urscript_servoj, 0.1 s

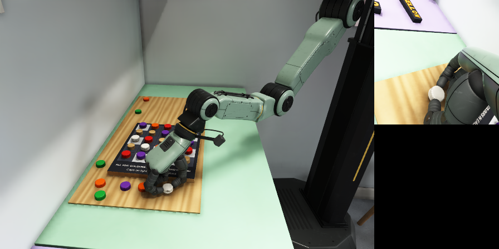R joints -35 42 66 -4 -71 6, 704 437 18, 0 0 -100, 88 47 0, 13, tips 22 33 129, 23 78 130, 8 53 84, -13 49 75. Torso joints 539. Base. Camera 673 979 527, -4 -87 -48, -100 4 1
servoj([-0.6035, 0.7367, 1.1479, -0.0702, -1.2421, 0.1105])
rq_move(225)
set_thumb([0.022, 0.033, 0.129])
set_index([0.023, 0.078, 0.130])
set_middle([0.008, 0.053, 0.084])
set_ring([-0.013, 0.049, 0.075])
set_torso([0.539])
set_base([0.000, 0.000, 0.0000])

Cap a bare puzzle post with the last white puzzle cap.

servoj([-0.6036, 0.7437, 1.1613, -0.0694, -1.2637, 0.1085])
rq_move(234)
set_thumb([0.023, 0.036, 0.128])
set_index([0.024, 0.075, 0.129])
set_middle([0.008, 0.053, 0.081])
set_ring([-0.013, 0.050, 0.072])
